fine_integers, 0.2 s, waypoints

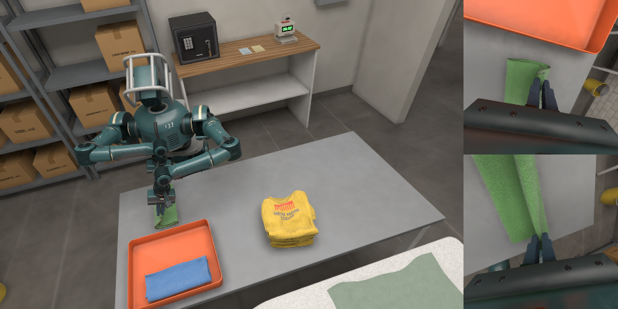R 295 -18 876, 9 -31 -95, 25 -91 32, 8. L 484 33 877, 14 -28 -95, 25 -92 31, 6. Base. Camera 1164 435 1818, -73 -6 -68, 0 100 -9
29521,-1774,87567,27929,3811,743,776,48387,3338,87695,28042,3977,1497,633,0,0,0

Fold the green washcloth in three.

29162,-91,86232,27379,3786,883,585,47746,5183,86303,27439,3914,1597,353,4,1,0
